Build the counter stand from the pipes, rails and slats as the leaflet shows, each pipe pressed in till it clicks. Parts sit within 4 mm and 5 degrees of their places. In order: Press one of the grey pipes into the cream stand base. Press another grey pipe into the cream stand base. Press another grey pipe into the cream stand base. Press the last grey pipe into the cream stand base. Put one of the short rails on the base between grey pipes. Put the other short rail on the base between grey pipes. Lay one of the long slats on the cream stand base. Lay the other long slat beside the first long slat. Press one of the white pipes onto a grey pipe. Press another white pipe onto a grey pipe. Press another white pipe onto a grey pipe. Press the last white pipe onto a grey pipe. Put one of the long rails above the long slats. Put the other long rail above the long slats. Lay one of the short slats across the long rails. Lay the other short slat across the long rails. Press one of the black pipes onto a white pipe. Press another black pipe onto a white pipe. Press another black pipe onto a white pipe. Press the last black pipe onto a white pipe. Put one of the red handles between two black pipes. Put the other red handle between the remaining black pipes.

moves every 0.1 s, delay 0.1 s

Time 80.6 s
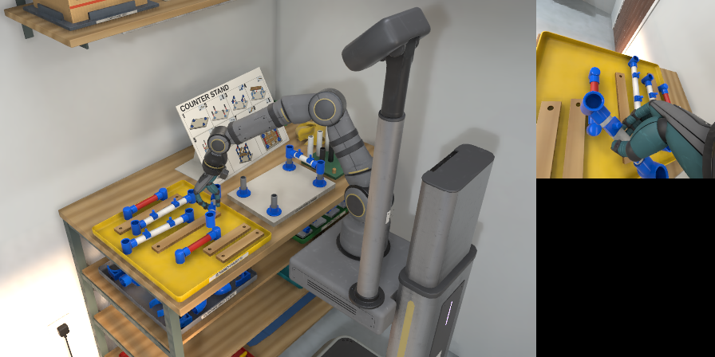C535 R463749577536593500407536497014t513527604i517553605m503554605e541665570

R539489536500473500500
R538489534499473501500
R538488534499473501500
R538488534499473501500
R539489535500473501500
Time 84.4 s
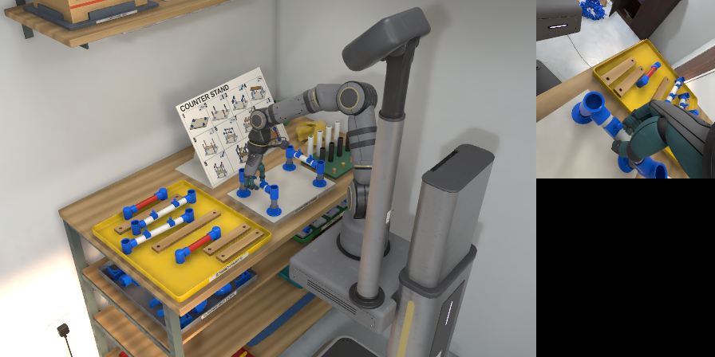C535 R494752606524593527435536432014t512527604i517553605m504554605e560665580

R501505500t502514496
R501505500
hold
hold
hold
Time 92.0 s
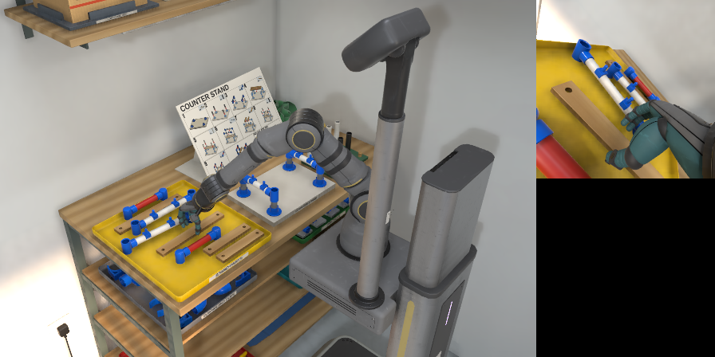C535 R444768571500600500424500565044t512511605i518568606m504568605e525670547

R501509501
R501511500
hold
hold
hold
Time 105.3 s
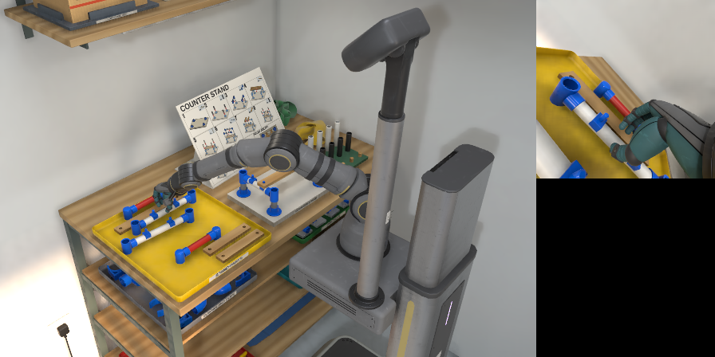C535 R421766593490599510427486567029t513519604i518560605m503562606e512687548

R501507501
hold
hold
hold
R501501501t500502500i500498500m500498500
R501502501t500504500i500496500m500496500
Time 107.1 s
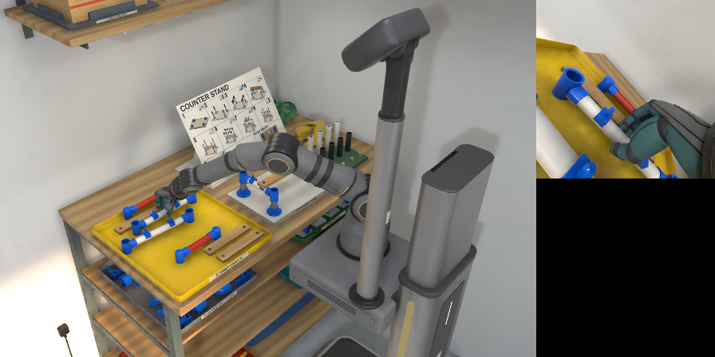C535 R421769593490599510427486567016t513524604i518552605m503553605e511688548

R502481501t501515496i499490497m500495498
R504466498
R508455492
R516452479
R525456466
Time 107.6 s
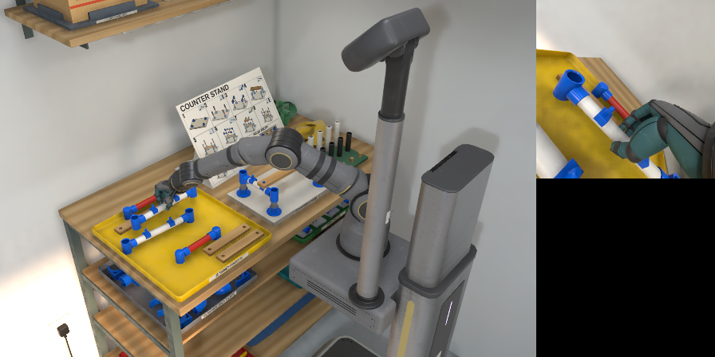C535 R422761592489599510427486567015t513525604i517552605m503553605e514684548

R531470454
R533485447500501500500
R533501447
R530512452
R524520463
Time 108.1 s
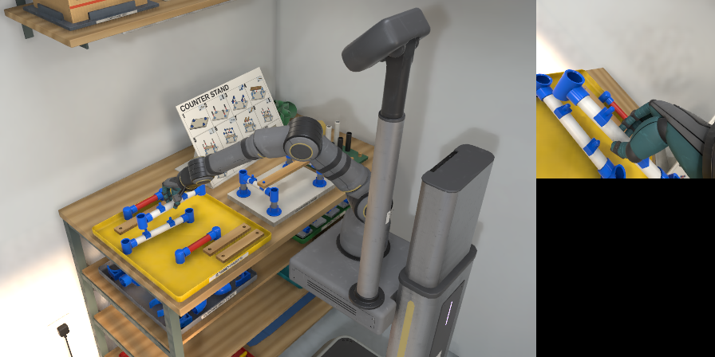C535 R433751574489599510428485567015t513525604i517552605m503553605e526670534

R517523475
R510518486
R506511494
hold
hold
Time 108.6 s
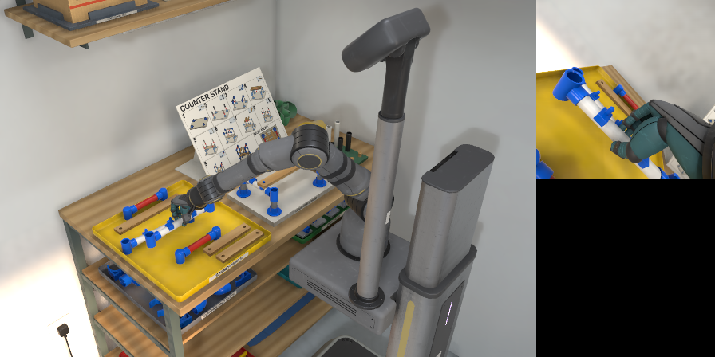C535 R439758566489599510428485568015t513525604i517552605m503553605e527671528

hold
hold
hold
R499506501
R499513501
R498520501
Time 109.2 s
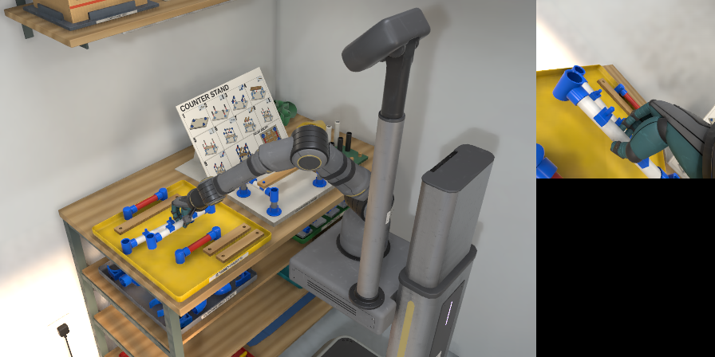C535 R439759566489599510428485568015t513525604i517552605m503553605e527671528

R499523500
R499523499
R500521499
R500514500
hold
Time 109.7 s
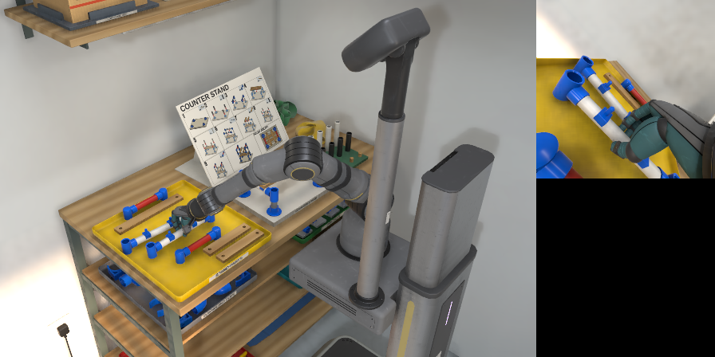C535 R438767565489599510428485568015t513525604i517552605m503553605e523676524

R501503500
hold
hold
hold
R500499501t500511497i500492498m501496499
R500498501t500504499i500497499m500499499
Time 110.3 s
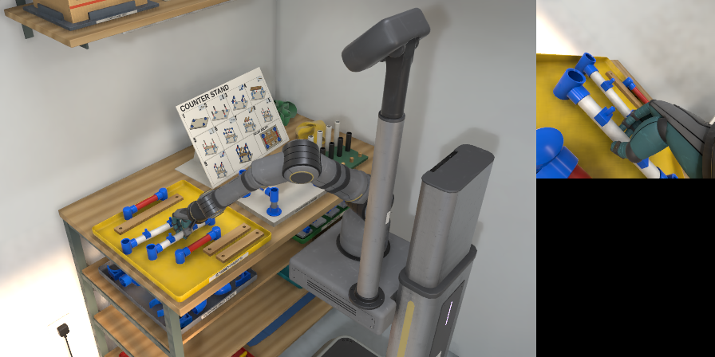C535 R438769565489599510428485568015t513525604i517552605m503553605e522678523

R500497502t500499500i500501500m500501500
R500496502t500499500
R500497501t500498500i500502500m500502500
R500495500t500498500i500502500m500503500
R499488500t500495500i500506500m500506500
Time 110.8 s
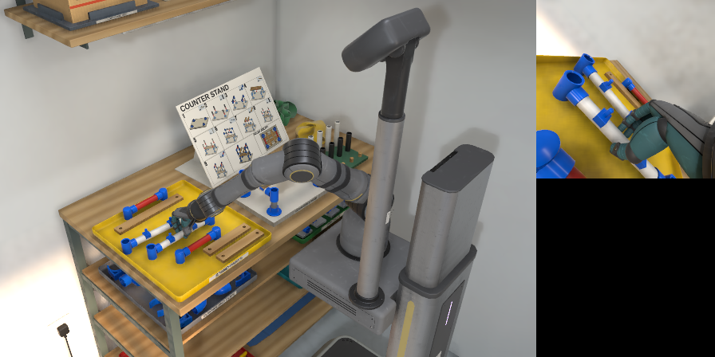C535 R438768565489599510428485568020t513522604i518554606m503555605e522677524

R498477502499500499500t500496500
R494466507498499498500
R488460515497499497500t500499500
R475469527497499496500
R463481539496500496500
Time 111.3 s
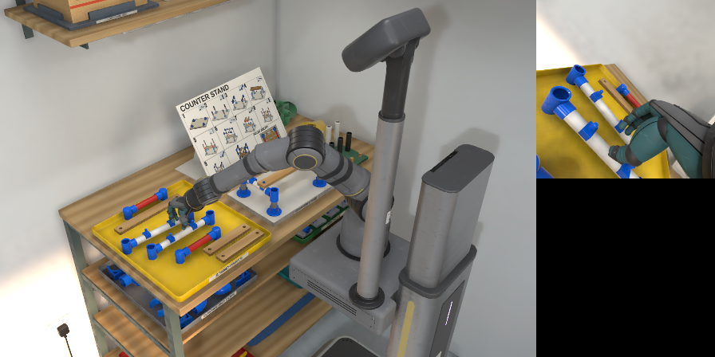C535 R436758567491599508427488567029t513518604i518560606m503560605e524673530

R452492547496500495500
R447496551495499495500
R448499551495499496500
R453501549495499497500
R462507541496500498500
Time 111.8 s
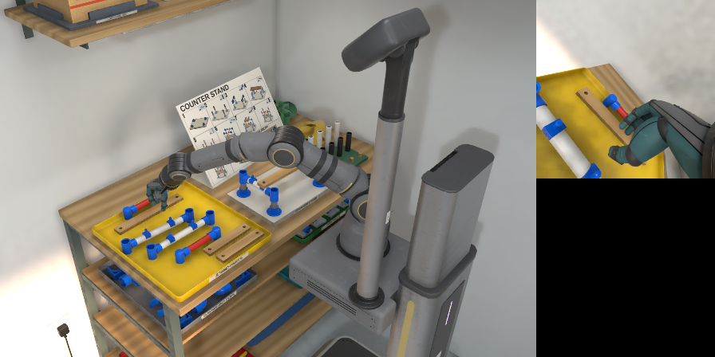C535 R416755585499600503426497567029t513518604i518560606m503560605e511688552

R473512532
R484512521
hold
hold
hold
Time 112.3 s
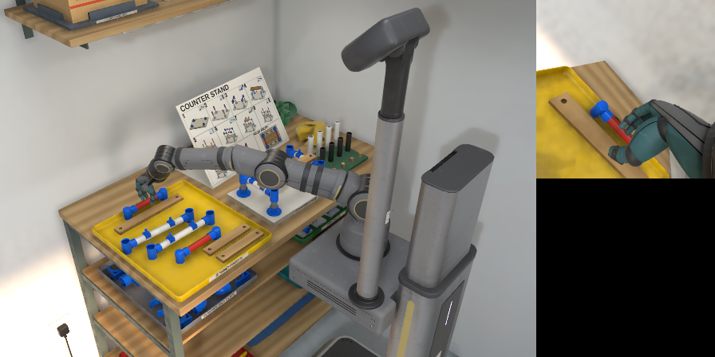C535 R409758594500600500426500568029t513518604i518560606m503560605e506708559

R500500501500500500500
hold
hold
R501500500
hold
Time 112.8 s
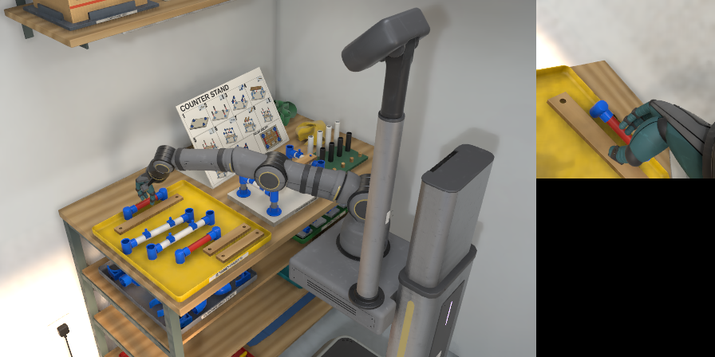C535 R409759594500600501426500568029t513518604i518560606m503560605e506709559

hold
hold
R502501500t500503500i500497500m500498500
R503501500499499500500t500508500i500491500m500492500
R503501500i500493500m500493500
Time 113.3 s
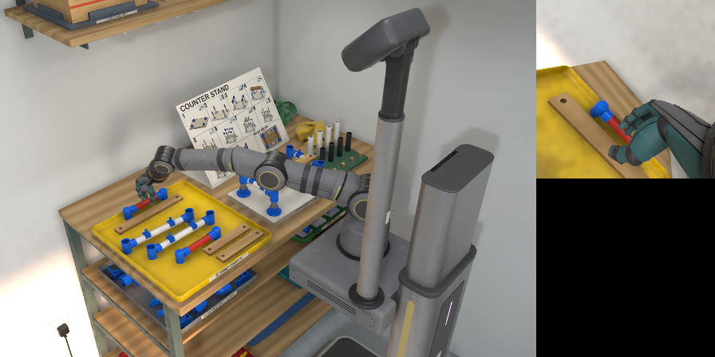C535 R409759594500600500426500567024t513521604i518557606m503558605e506708559

R502502500t501512497i500492498m500496499
R501510500t500501500i500497500m500498500
R501520500t500502500i500497500m500495500
R501526500m500496501
R501526500t500502501i500498500
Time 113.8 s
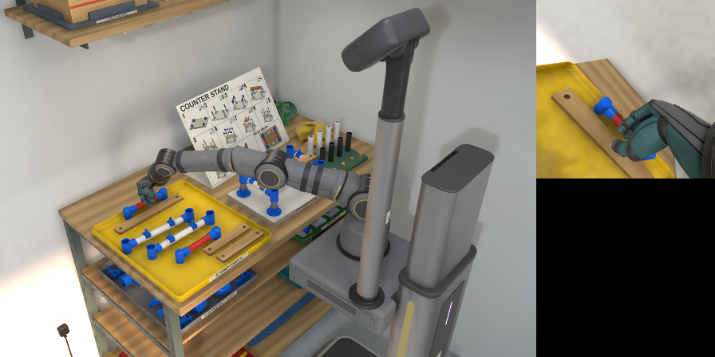C535 R409764593500600500426500567010t513528604i518550605m503550605e506708559

R501521500t501510497i500492497m500497498
R501515499t503524490i499483493m501492496
R504508497t500502499i500499499m500498499
R507504494t501507497i500496498m500497499
R510501492t500493503i501505502m500504503
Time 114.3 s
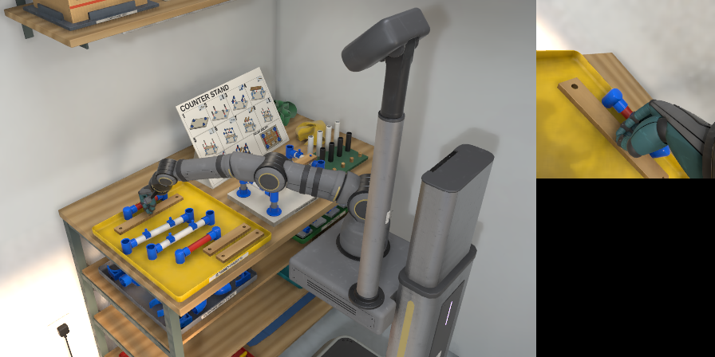C535 R410770592500600500426500567000t513536602i517545604m503545603e506708558

R511501491m500503502
R512501490
R512501490i500503501m500502501
R510499492m500501500
R506496496
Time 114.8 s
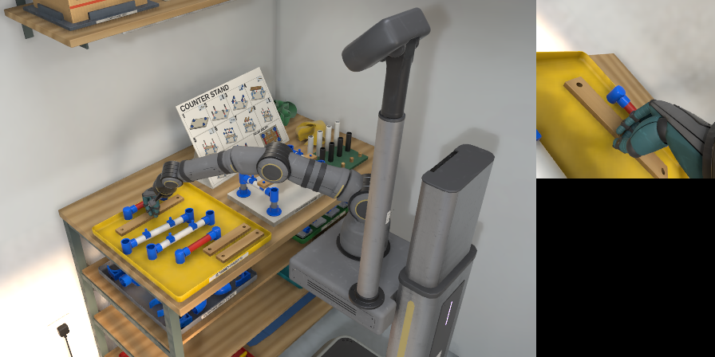C535 R414769589500600500426500567006t513530605i518550606m504549606e507698555

R500495501
R496494505i500499500
R496496506
hold
hold
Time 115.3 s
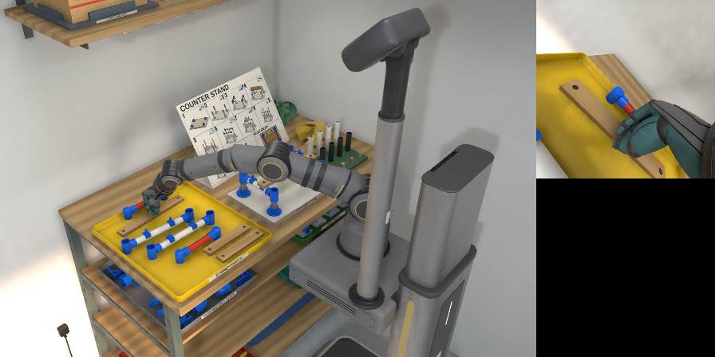C535 R413768590500600500426500567006t513530605i518549606m504549605e507699556

hold
R500499501
hold
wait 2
R501490501t500497500i500502500m500502500
R501479501t500492500i500507500m500508500
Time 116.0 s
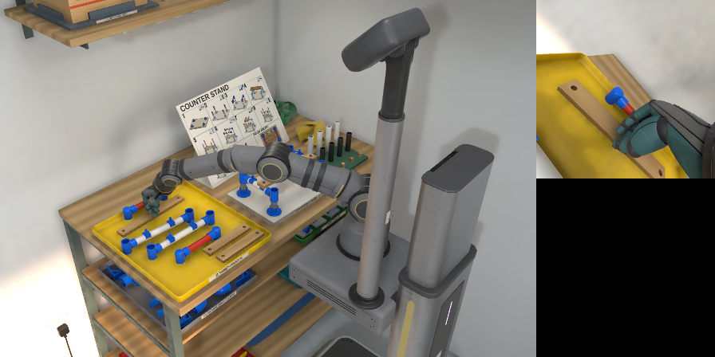C535 R413768590500600500426500567006t513530605i518549606m504549605e507700556

R501464501t500487500i500513500m500513500
R502455501t500486500i500514500m500514500
R503452500
R503455500
R502468500
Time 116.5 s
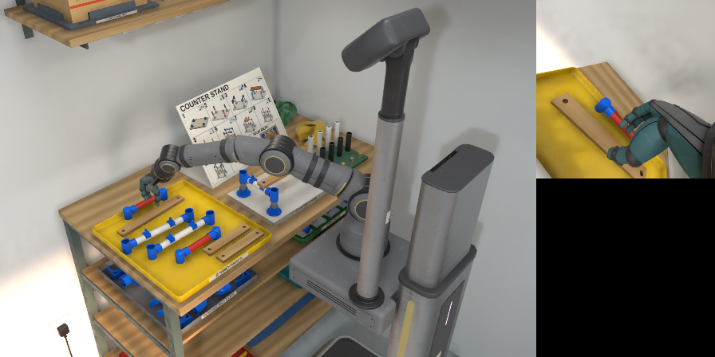C535 R413754590500600500426500567036t513515605i518564606m503564605e509694556

R502481500
R501492500500500500500
hold
hold
hold
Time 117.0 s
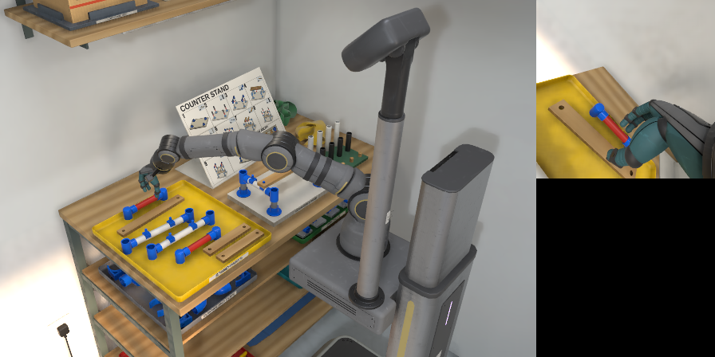C535 R413748590500600500426500567039t512514605i518565606m503565605e510692556

B501501500
B504509500
B511522499
B516532498
B517534498
B513526499
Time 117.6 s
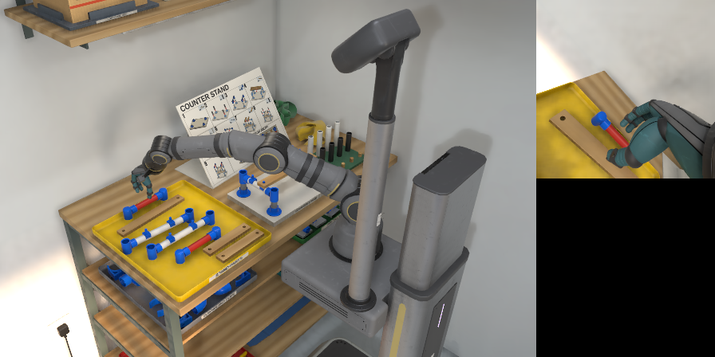C535 R406748587500600500426500567039t512514605i518565606m503565605e503692553

hold
hold
hold
hold
hold
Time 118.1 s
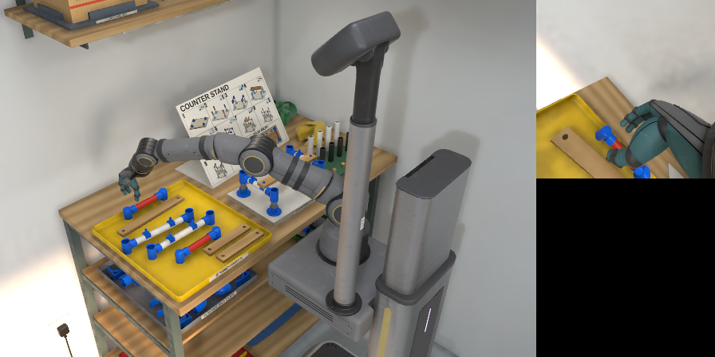C535 R399748585500600500426500567039t512514605i518565606m503565605e496692551

hold
hold
R501500501
R501506501e500507500
R501515501e500516500
R501524500e500525500
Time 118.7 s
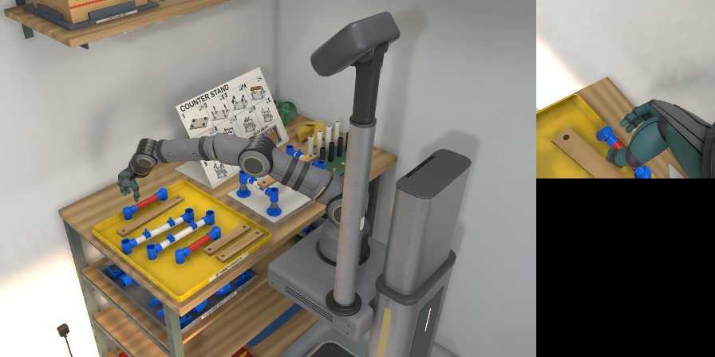C535 R399749585500600500426500567039t512514605i518565606m503565605e496693551

R500529500e500530500
R500528500e500529500
R500522501e500523500
Re500514500
R501505501
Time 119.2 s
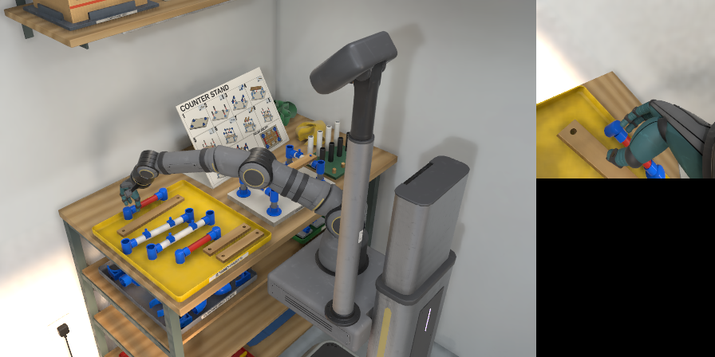C535 R399759585500600500426500567039t512514605i518565606m503565605e496703551

hold
hold
R509497505500499500500
R517495509500498500500
R525493512500497500500
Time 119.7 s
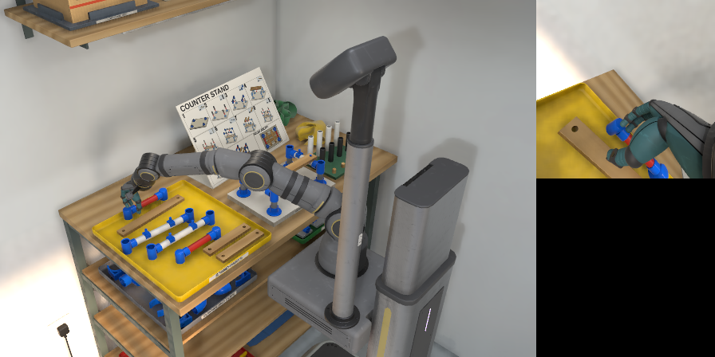C535 R401759586500600500425500567039t512514605i518565606m503565605e497701551

R528494512500496500500
R522496509
hold
hold
R503499501
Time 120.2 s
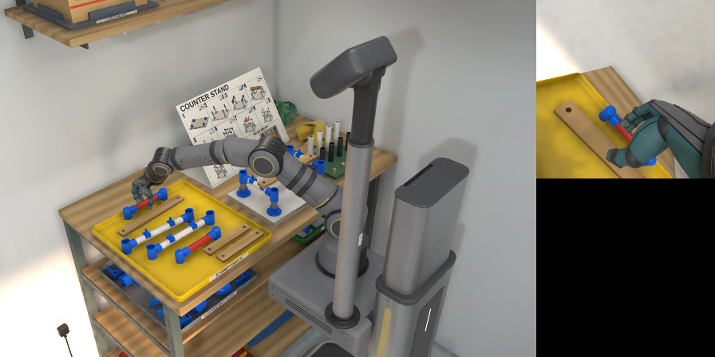C535 R408758589500600500423500564039t512514605i518565606m503565605e502693552

R502499501
hold
hold
R501508502
R501517502
R500528502
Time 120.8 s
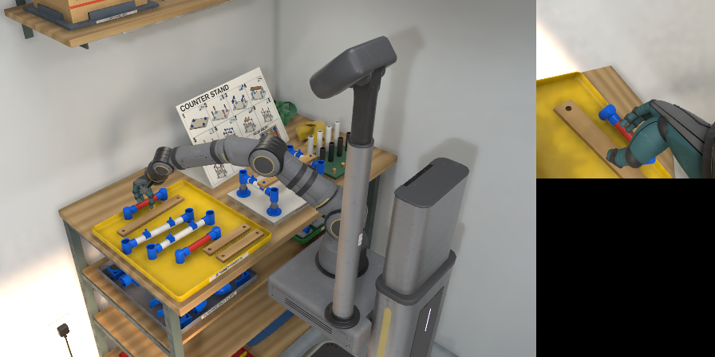C535 R408758589500600500423500564039t512514605i518565606m503565605e503692552

R499533502
R500532501
R500527501
R501518500
hold
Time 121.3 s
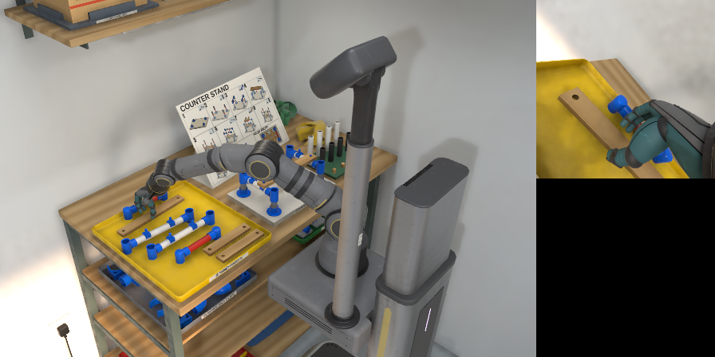C535 R408770589500600500423500564039t512514605i518565606m503565605e500697552

hold
hold
hold
hold
R501500502t500506500i500493500m500495500
R502500502
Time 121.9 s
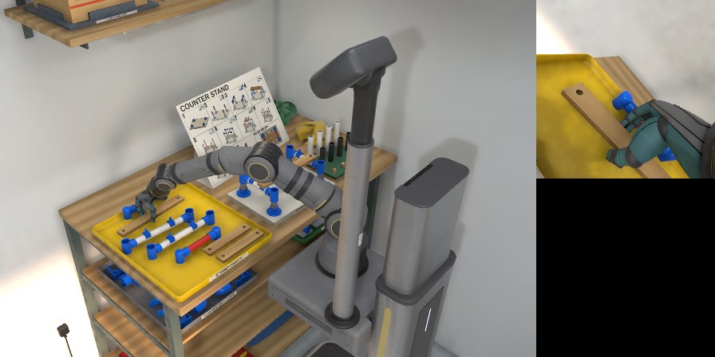C535 R408772589500600500423500564038t512514605i518565606m503565605e499697552

Rt500506500i500493500m500495500
R502500501t500502500i500495499m500495500
R501500501t500501500i500497499m500499500
Rt501508498i500493498m500498499
Rt501516496i499490497m500497498
Rt502520495i499488497m500495499
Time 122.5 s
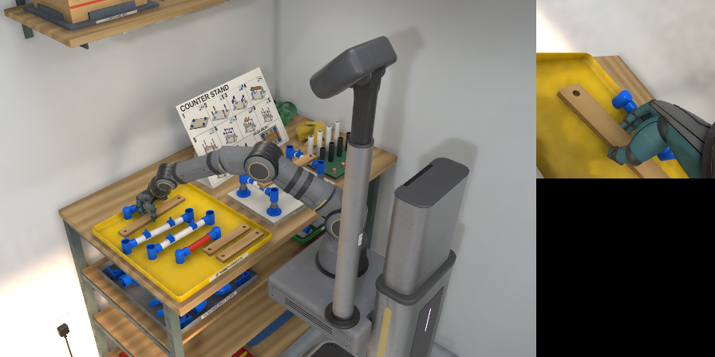C535 R408772590500600500423500564028t513518605i518558605m503559605e500697552

Rm500495499
Ri500487497
R501498501
R501492501m500495498
R501483500
R501472500
R501466500
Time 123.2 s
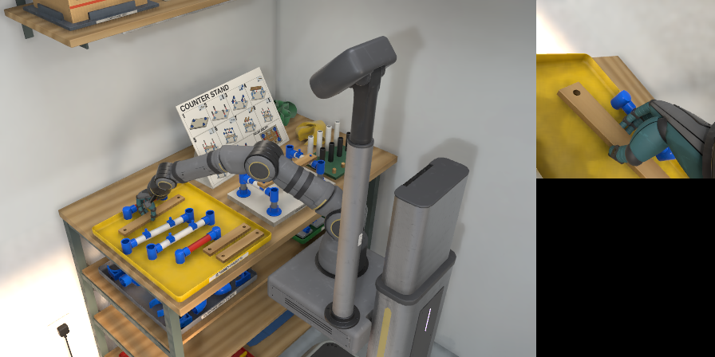C535 R408769590500600500423500564027t513519605i518558606m503559605e500695552

R501472501
hold
R501492501
hold
hold
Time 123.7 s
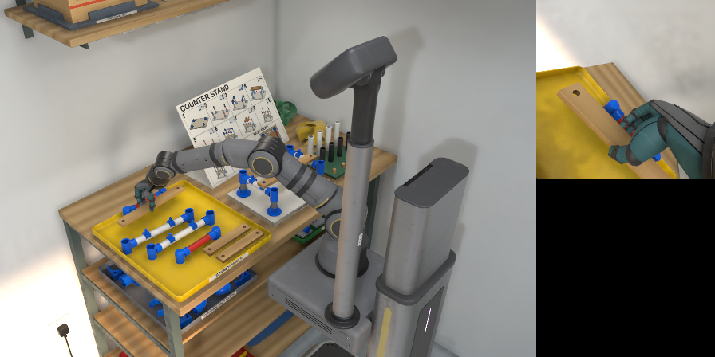C535 R408762590500600500423500564027t513519605i518558606m503559605e502693552

hold
R511495504
R522490508500501500500
R538483514
R549478518500502500500
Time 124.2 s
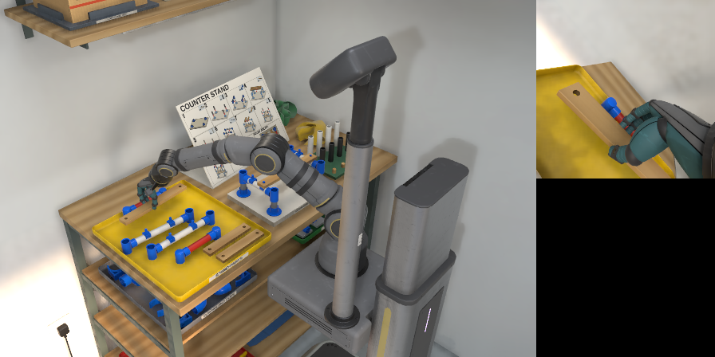C535 R413759591500600500424500564027t513519605i518558606m503559605e506689552

R557473522
R561470524500502499500
R564469524500502499500
R565470524500502499500
R566472526500502499500
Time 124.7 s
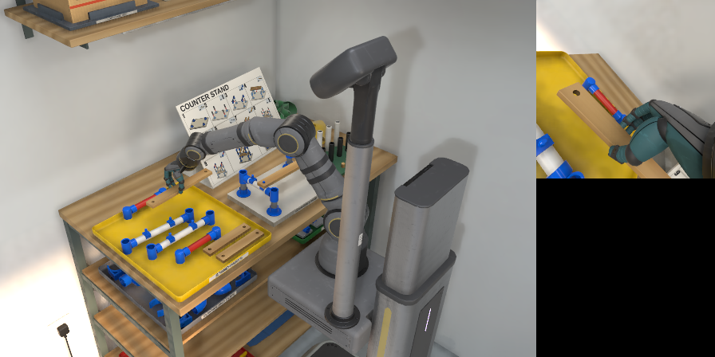C535 R435749600500600501425499566027t513519605i519558606m503559605e523675552

R568475527499502499500
R569479529499502499500
R570482529499502499500
R568486529500502498500
R566490529500503498500
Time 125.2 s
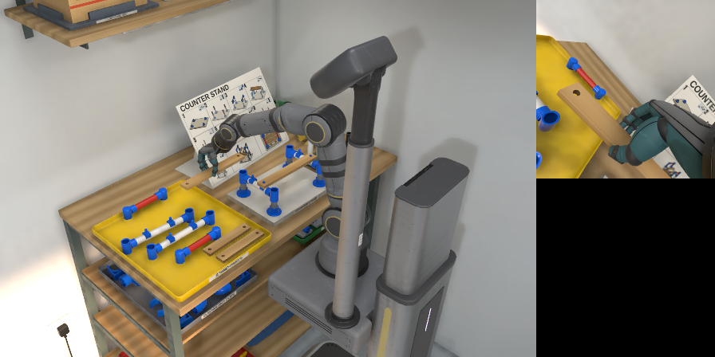C535 R461741611500600500427500568027t513519605i519558606m503559605e540668549

R566493528
R567496528500502499500
R569497526500502499500
R569499525500502499500
R565501524500502499500
